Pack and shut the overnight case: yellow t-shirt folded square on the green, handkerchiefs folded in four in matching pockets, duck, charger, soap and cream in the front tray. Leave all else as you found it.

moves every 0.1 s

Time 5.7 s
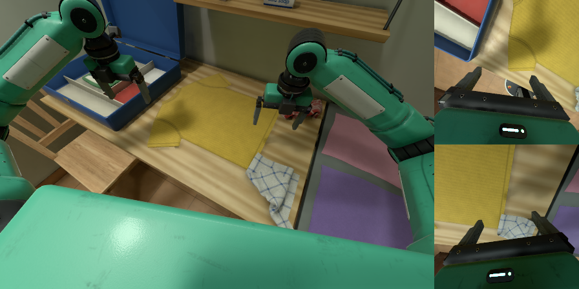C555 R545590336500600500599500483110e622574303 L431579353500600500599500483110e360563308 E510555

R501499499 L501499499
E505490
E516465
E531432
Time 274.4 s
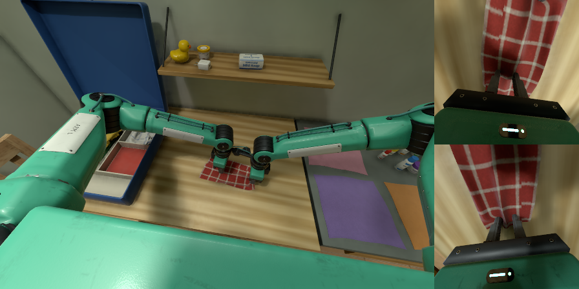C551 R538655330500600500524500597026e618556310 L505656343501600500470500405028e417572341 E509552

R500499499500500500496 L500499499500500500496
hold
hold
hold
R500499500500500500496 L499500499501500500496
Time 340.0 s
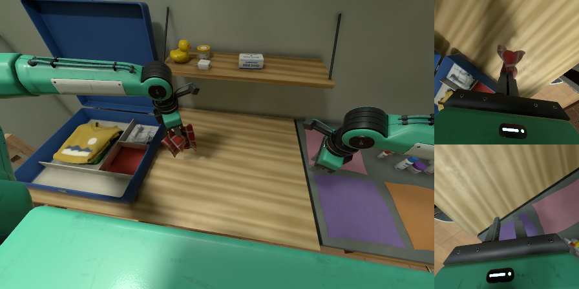C551 R580611322503598517551484584029e655538262 L463602350502599513535511407002e374533320 E509552

L462500507506513502500e471504473
L459500508507513502500e470506469
L458499508507512502500e469509466
L456499507507512502500e470511463
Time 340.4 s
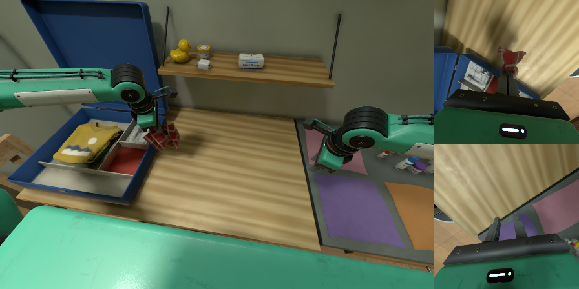C551 R580611322503598517551484585029e655538262 L445602354503597522517521404002e360536307 E509552

L455499506507513502500e470513459
L455500506508513502500e472514457
L456500507508511502500
L455501509510509502500
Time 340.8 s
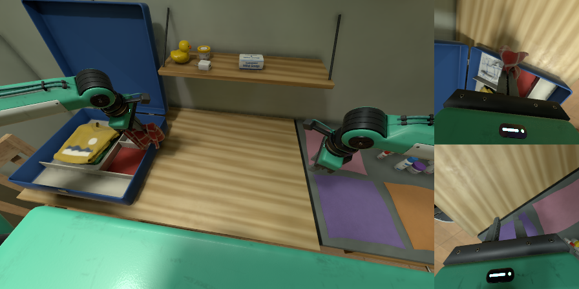C551 R580612322503598517551484584029e655538263 L426603358506594532499533405002e348543288 E509552

L454503511512507502500
L455505513513507502500
L459507514514506501500
L469512512514505500500
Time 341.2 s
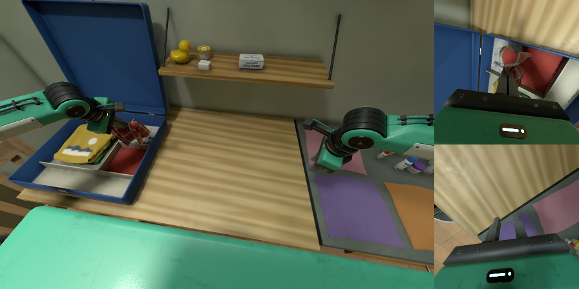C551 R580612322503598517551484584029e655538263 L407606364508587550490550414002e341550269 E509552

L479515510514503500500
L488520508515501499500
L494522506514500498500
L498514503509500499500
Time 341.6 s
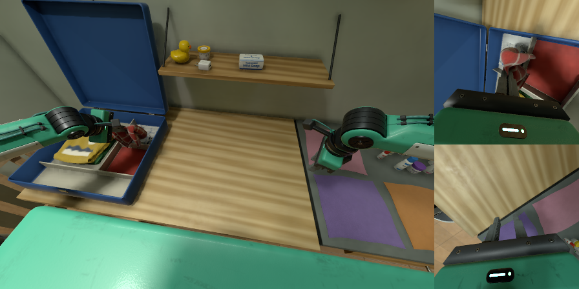C551 R580612322503598517551484584029e655538263 L402615367510575565489566426002e340553261 E509552

L500504500
hold
hold
hold
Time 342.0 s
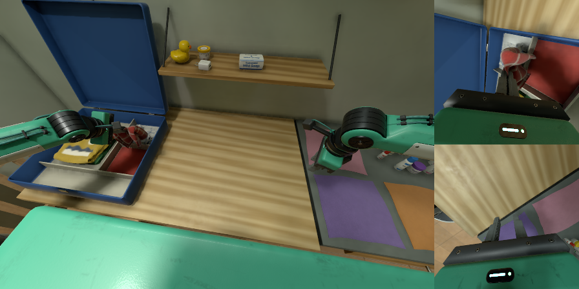C551 R580612322503598517551484584029e655538263 L402615367510574566489567427002e340553260 E509552

hold
hold
hold
hold
L501497507499500500500
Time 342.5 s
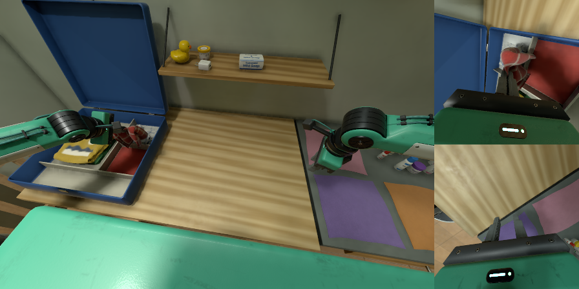C551 R580612322503598517551484584029e655538263 L402615368510574566489567426002e340553260 E509552

L502495515
L503495519498500500500
L504497519498500500500
L503503517498500501500
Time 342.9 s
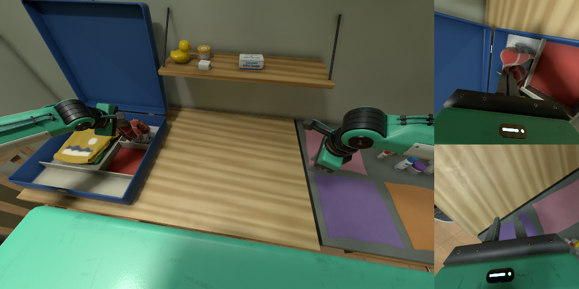C551 R580612322503598517551484584029e655538263 L403614375510576564489565424002e341551268 E509552

L502509515498500501500
L502513509498500500500
L502515502498500500500
L500515492
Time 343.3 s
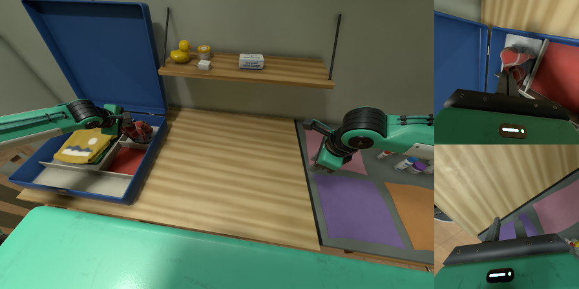C551 R580612322503598517551484584029e655538263 L404621379510579561489562422002e343551275 E509552

L498514486
L497512483
L498511483
L498510483
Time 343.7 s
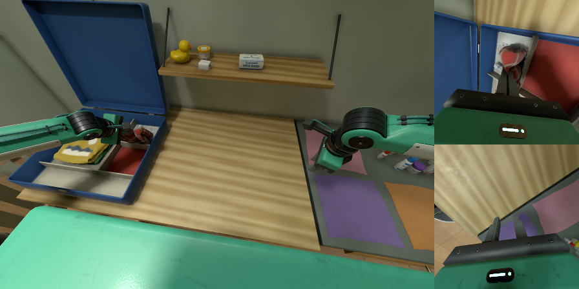C551 R580612322503598517551484584029e655538263 L403626373510579561489562422002e342552272 E509552

L499510483
L498510483
L498511483
L498511482
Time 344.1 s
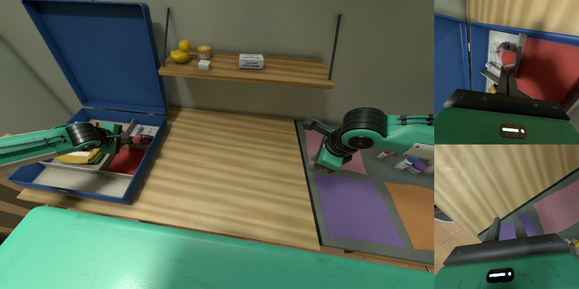C551 R580612322503598517551484584029e655538263 L402631366510579561489562422002e341552267 E509552

L497510482499500500500
L497510483
L498511483
L498512482499500500500
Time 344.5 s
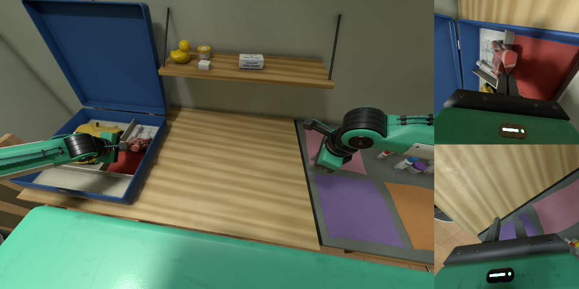C551 R580612322503598517551484584029e655538263 L401637358510579560489561422002e340553262 E509552

L498511482
L498510482499500501500
L498509481499500501500e500502490
L497509481498500500500e499503489
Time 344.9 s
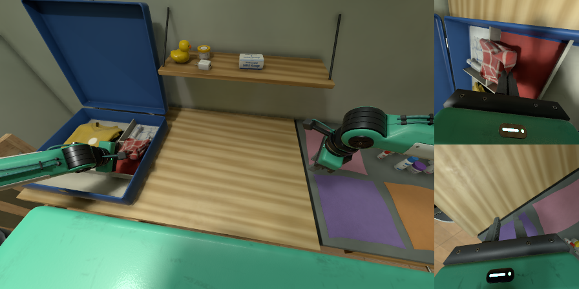C551 R580611322503598517551484585029e655538263 L400641351509580559488559420002e339553258 E509552

L498509482
L498510482498500500500
L498511483
L498514485498501501500
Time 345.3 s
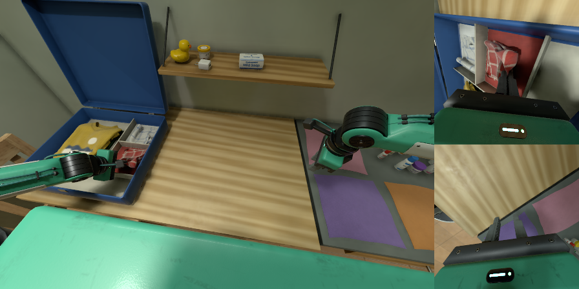C551 R580611322503598517551484584029e655538263 L399646344509582557488557419002e339553254 E509552

L499514487
L500509492499500500500
hold
hold
hold
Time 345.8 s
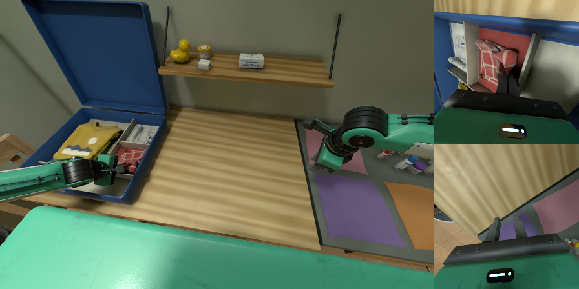C551 R580611322503598517551484584029e655538263 L398649341509583555488556418002e339553255 E509552

hold
L500498500500500500514
L500498501500500500508
L500498502
L501498502500500500506
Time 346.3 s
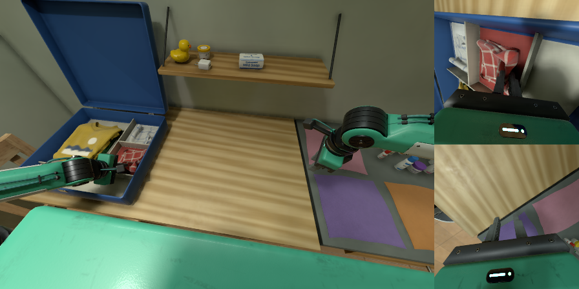C551 R580611322503598517551484584029e655538263 L398649342509583555488556418010e339553255 E509552

L501497502
L501497502500500500505
L501497502
L500496501
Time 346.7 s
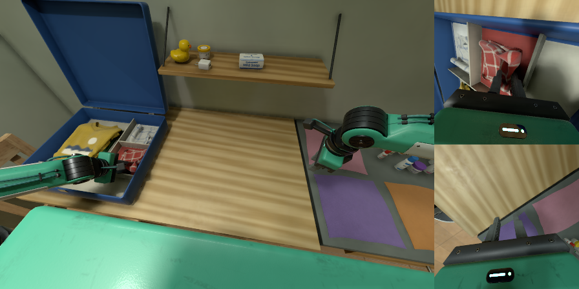C551 R580611322503598517551484584029e655538263 L399648343509583555488556418021e339553256 E509552

L499494499
L499492496
L499489494499500501500
L499487492498500501500
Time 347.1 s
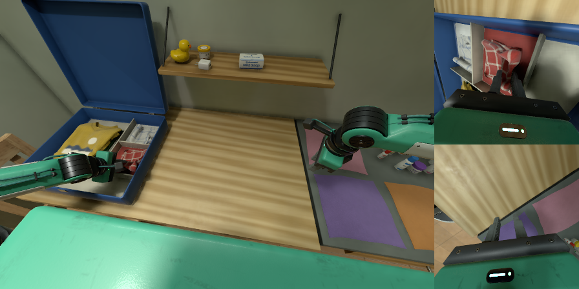C551 R580611322503598517551484584029e655538263 L398645342509583554488555417021e339552253 E509552

L499485492
L499484493498500500500
L500483496497500500500
L500483499497500501504
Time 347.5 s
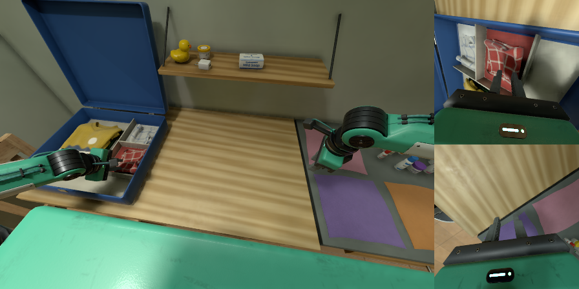C551 R580611322503598517551484584029e655538263 L398639340509585552487553416021e339551248 E509552

L500482502496500501500
L500480504495500501500
L501478505495500501500
L502477505496500500500
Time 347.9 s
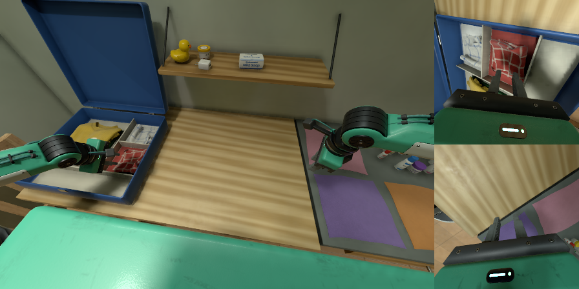C551 R580611322503598517551484584029e655538263 L398631341507588546487547413025e339551248 E509552

L502478505496500500500
L501480505495500501505
L501483505495500501500
L502486504496500501500
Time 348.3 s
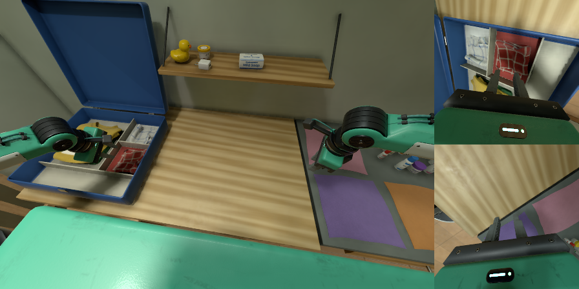C551 R580611322503598517551484584029e655538263 L398622344507592539486540409030e339551250 E509552

L501491501497500501500
L501496499499500500500
L500499499
hold
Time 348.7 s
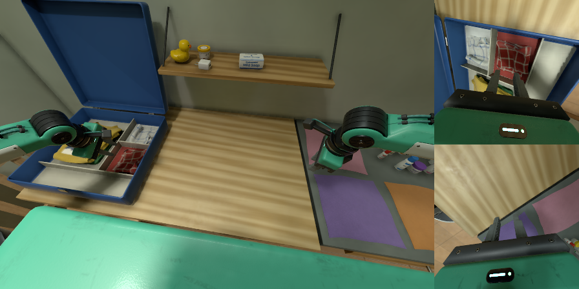C551 R580611322503598517551484584029e655538263 L399620344506593537486538408030e339551252 E509552

L502497500500500500504
L509485502500499500500
L517471504500498500504
L522463506500497501500
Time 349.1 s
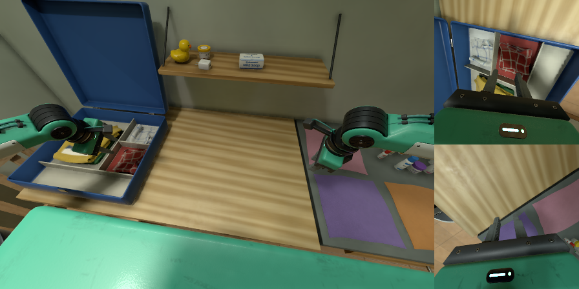C551 R580611322503598517551484584029e655538263 L402614346506593537487538408038e339551255 E509552

L523460507500497501504
L525459508500497500500
L526459509500497500504
L527461509500497500500
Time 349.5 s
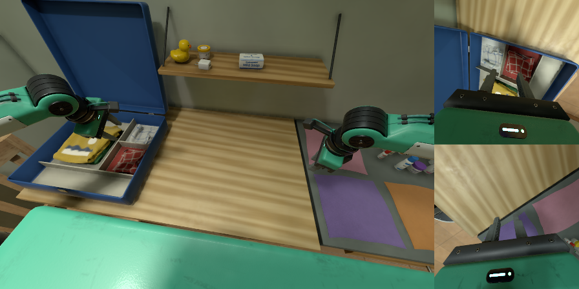C551 R580611322503598517551484584029e655538263 L412597349503593537492537408046e341550267 E509552

L528462509500497501504e511489539
L528463509500496501500e513486541
L528464510500496501504e516485542
L528465511500496501500e519484542
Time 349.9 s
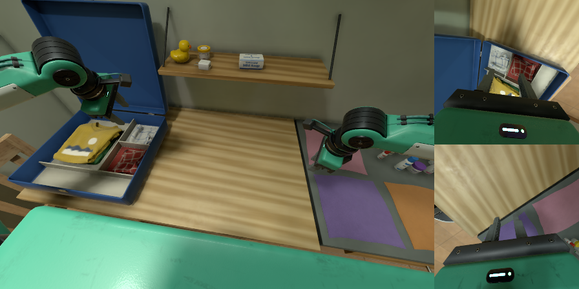C551 R580611322503598517551484584029e655538263 L423583353501593537496537407054e346545284 E509552

L529465513500495501504e521482542
L529466513500495500500e524482540
L529466514500496501504e526480538
L527467515501496501500e528479535
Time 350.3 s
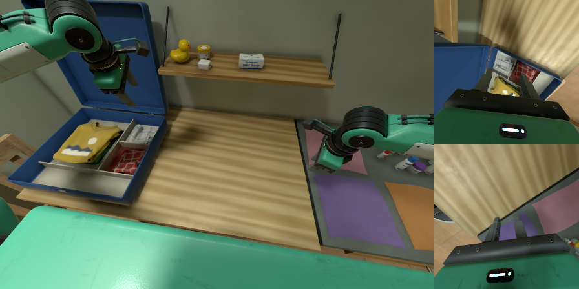C551 R580611322503598517551484584029e655538263 L435568359497593537502537407062e356537301 E509552

L526468517501495501500e528479532
L524470520500495501500
L522472523500496501504
L522474527499496501500
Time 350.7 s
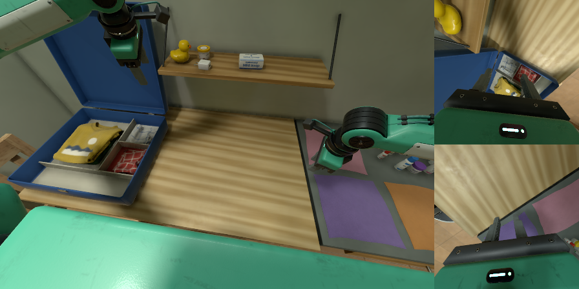C551 R580611322503598517551484584029e655538263 L447553369493593536508537407066e369528314 E509552

L522476531499497501500
L521476536499497501500
L520477540499496501500e539483523
L519479541499496501500e540483521
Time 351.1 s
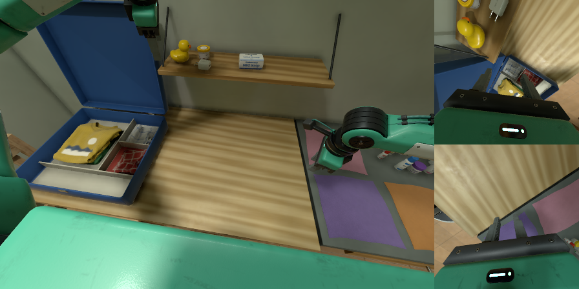C551 R580611322503598517551484584029e655538262 L456543385489594533513534407066e384521325 E509552

L518482539500497501504e539487519
L515484534500497501500e537489516
L511486527500497502500
L506491515500498501500
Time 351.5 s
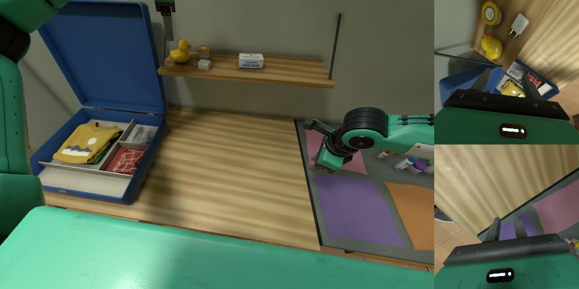C551 R580611322503598517551484584029e655538262 L463537398486594531516533407070e400515331 E509552

hold
L498499499
hold
hold
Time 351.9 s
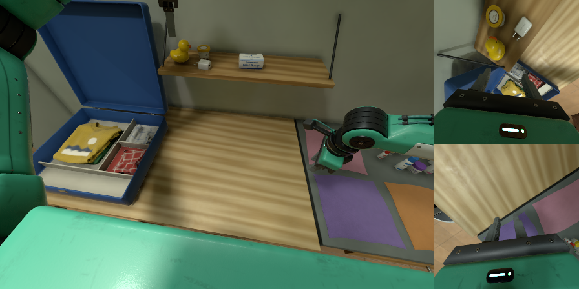C551 R580611322503598517551484584029e655538262 L464536401485594530517533407070e401515332 E509552

hold
L501502506498499499500
L503504514495499499500
L504505519494499498500
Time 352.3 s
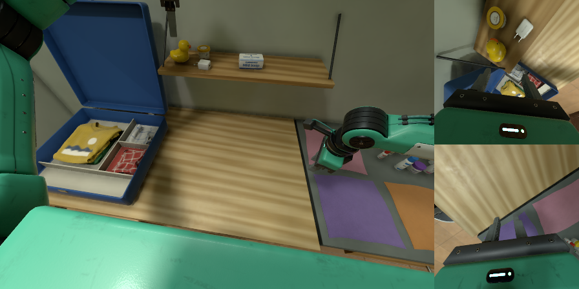C551 R580611322503598517551484584029e655538263 L464536403486595528518531407070e405516333 E509552

L505505520495499498500
L504505520495499498500
L504505519495499498500
L504506518495499498500
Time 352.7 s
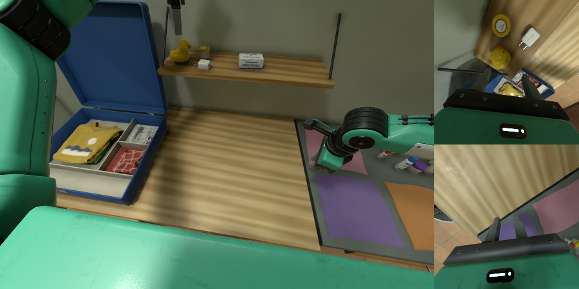C551 R580611322503598517551484584029e655538262 L467539413489598518520520404070e415517337 E509552

L504507517495499499500
L503508515496500499500
L502510512498500499500
L500513510
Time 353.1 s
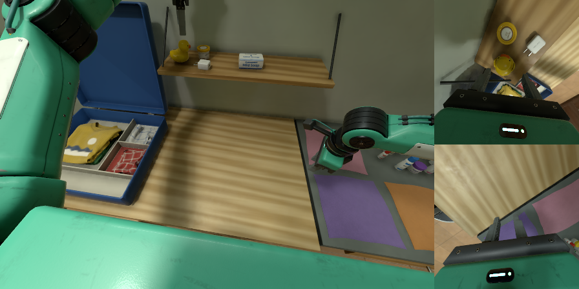C551 R580611322503598517551484584029e655538262 L468543420491599511521513403070e425519340 E509552

L498515510500500500500
L497517508
L498517505e504507503
L497516502e500506502
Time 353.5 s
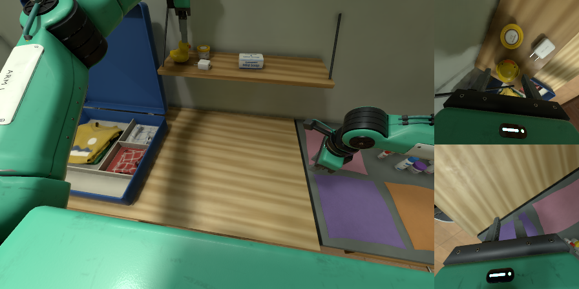C551 R580611322503598517551484584029e655538262 L468550424490599511521513403070e427522341 E509552

L496514500
L497513500
L498512500
L498511499
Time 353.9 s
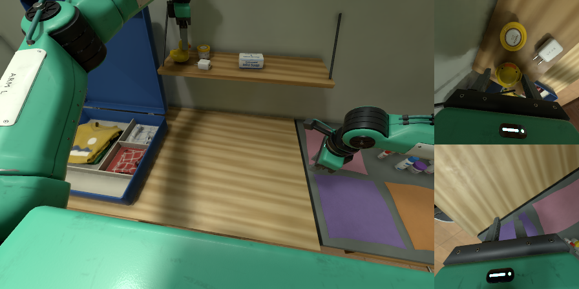C551 R580611322503598517551484584029e655538262 L467557425490599511521513403070e425525341 E509552

L498508499
L499504499
hold
hold
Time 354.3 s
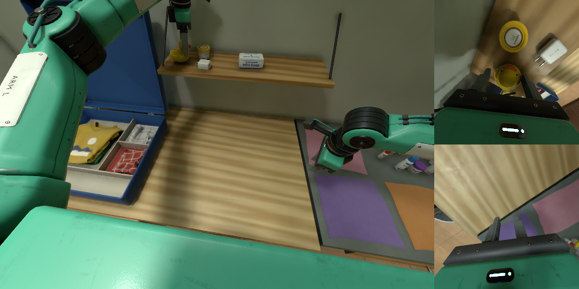C551 R580611322503598517551484584029e655538262 L467559425490599511521513403070e424526342 E509552

hold
hold
hold
L498499498
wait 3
L498499499
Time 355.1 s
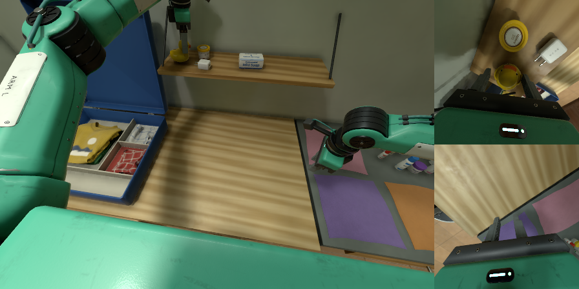C551 R580611322503598517551484584029e655538262 L467559425490599511521513403070e424526342 E509552

L498499499500500500497
L498500498
hold
L499499498500500500497
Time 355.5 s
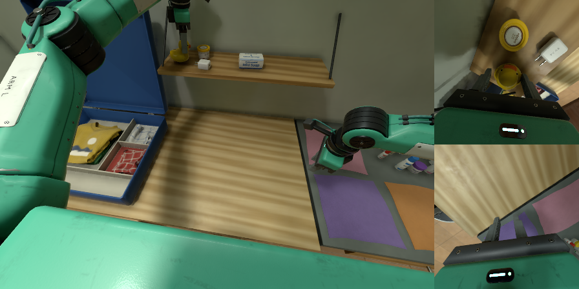C551 R580611322503598517551484584029e655538262 L467559425490599511521513403067e423526342 E509552

L499499499
L499499499500500500497
hold
L499499498500500500497
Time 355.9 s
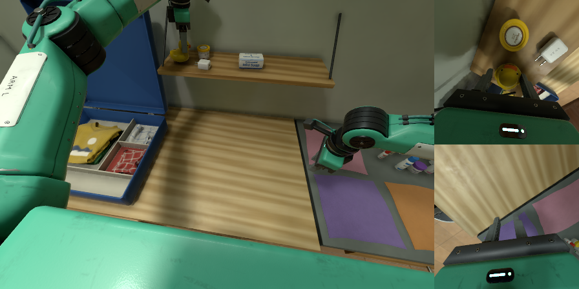C551 R580611322503598517551484584029e655538262 L467559425490599511521513403061e424526342 E509552

hold
L499499498500500499497
hold
L499499499500500500497
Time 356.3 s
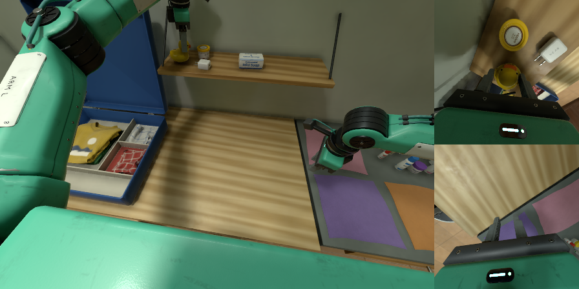C551 R580611322503598517551484584029e655538262 L467559425491599511521513403055e423526342 E509552

L499499499
L499499499501500500497
hold
L499499498500500500497
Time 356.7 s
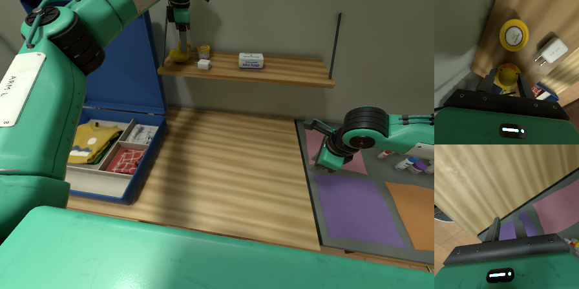C551 R580611322503598517551484584029e655538262 L467559425491599512521513403049e423526342 E509552

hold
L499500499500500500497
hold
L499499498500500500497
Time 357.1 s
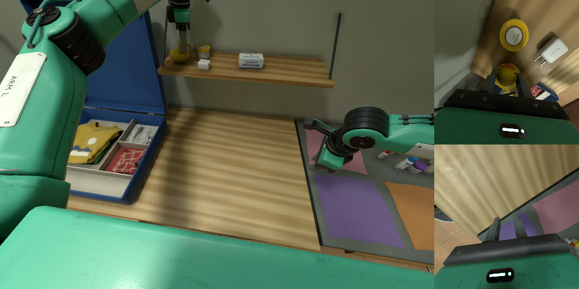C551 R580611322503598517551484584029e655538262 L467559425491599511521513403043e423526342 E509552

hold
L499499498500500500497
hold
L499499499500500500497
L499499499500500500497
